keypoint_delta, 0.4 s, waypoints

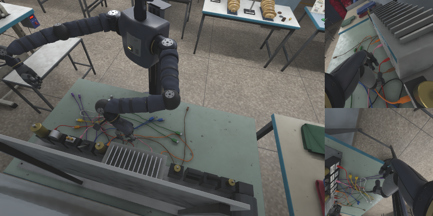R -681 709 621, 84 34 -41, -31 94 15, 10, tips 18 29 107, 18 65 108, 6 43 74, -10 41 66, -22 40 59. L -153 782 323, -6 96 -26, -98 0 22, 11, tips 17 -29 107, 18 -65 108, 6 -44 74, -10 -40 66, -22 -39 60. Base. Camera 862, 4 82 57, 100 -5 0

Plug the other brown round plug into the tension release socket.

R500499500502497500499505501t500500499i500501500m500500500r500500500l500500500 L567478535476501528472501499t500501500i500499500m500500500r500500500l500500500 B500500500
